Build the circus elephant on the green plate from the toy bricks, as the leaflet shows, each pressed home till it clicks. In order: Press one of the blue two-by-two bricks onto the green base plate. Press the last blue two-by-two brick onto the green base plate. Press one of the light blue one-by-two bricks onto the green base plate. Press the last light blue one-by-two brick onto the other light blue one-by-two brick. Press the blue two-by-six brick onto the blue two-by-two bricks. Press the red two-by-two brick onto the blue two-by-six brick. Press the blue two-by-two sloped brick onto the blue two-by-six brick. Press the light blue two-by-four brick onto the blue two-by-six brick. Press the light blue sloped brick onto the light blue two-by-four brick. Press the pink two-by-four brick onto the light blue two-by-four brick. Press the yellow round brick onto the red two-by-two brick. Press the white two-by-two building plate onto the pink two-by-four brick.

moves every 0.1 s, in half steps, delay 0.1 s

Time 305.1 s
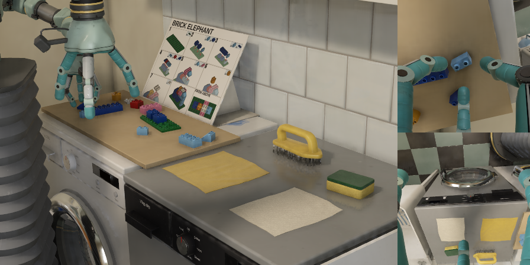C520 R451586544500600500496500600142t500418647i571541647m429541647e390515509 L405648749500600499429499429048t500532647i528484646m473484646e345568779

L496552498t500497500i498502500m502501500
L497542501501500498500t500495499i494504498m507504498
L496524500t500489497i487508495m513508495
Lt500501501i501499501m498499501
L496502498
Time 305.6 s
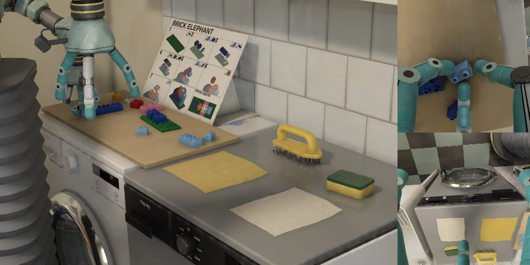C520 R451586544500600500496500600142t500418647i571541647m429541647e390515509 L405656749500600500429500429024t500522644i517491643m484491643e348568779

Li508495503
hold
L500498500
Lt500494500i496502500m504502500
Li496502500
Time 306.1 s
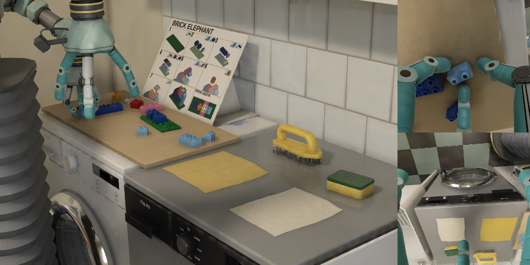C520 R451586544500600500496500600142t500418647i571541647m429541647e390515509 L405656749500600500429500429040t500528647i524486646m475486647e348568779

Lt500494500i496502500m504502500
Lt500494500i496502500m504502500
Lt500494500i496502500m504502500
Lt500494500i496502500m504502500
Lt500494500i496503500m504503500
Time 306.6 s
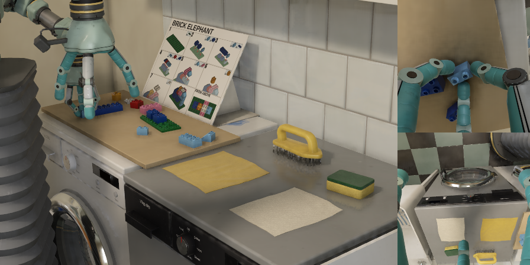C520 R451586544500600500496500600142t500418647i571541647m429541647e390515509 L405656749500600500429500429024t500518647i518489646m482489647e348568779

Lt500494500i496503500m504503500
Lt500494500i496503500m504503500
Lt500494500i496502500m505502500
Lt500496497i495503497m506503497
Lt500488493i484509490m517509490
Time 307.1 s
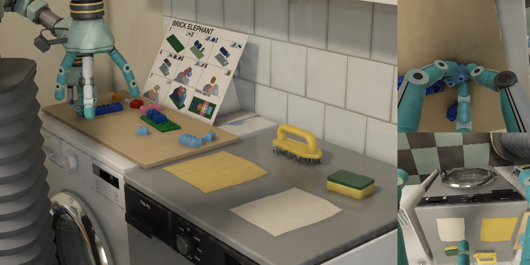C520 R451586544500600500496500600142t500418647i571541647m429541647e390515509 L405656749500600500429500429013t500510648i514492647m486492648e348568779

Lt500481487i474514481m526515481
Lt500481487i472514479m528514479
Lt500486490
Lt500487491i472511481m528511480
L498494499t500487492
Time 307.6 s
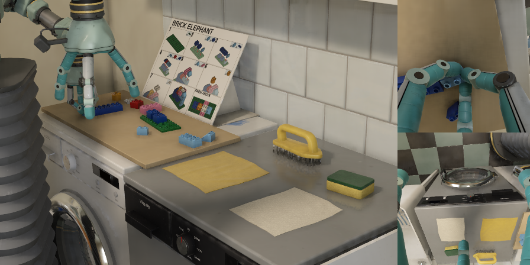C520 R451586544500600500496500600142t500418647i571541647m429541647e390515509 L405656749500600500429500429004t500504643i513495645m488496645e348568779

L498480499
L501460498e488506496
L514432489500502500500i471510481m528510480
L531416480503504499500
L562420462504508497500
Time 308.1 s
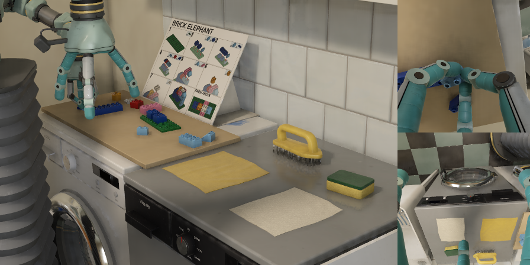C520 R451586544500600500496500600142t500418647i571541647m429541647e390515509 L406650748500600500429500430004t500504643i513495645m488495645e346568779

L590438447504512497500t500488492i471510480m529510480
L613460434504514497500e649476495
Re504496502 L620478429505516496500t500488493i470510480m530509479e661472484
L622492425505516496500e665476472
L619504426504516493500e658482460
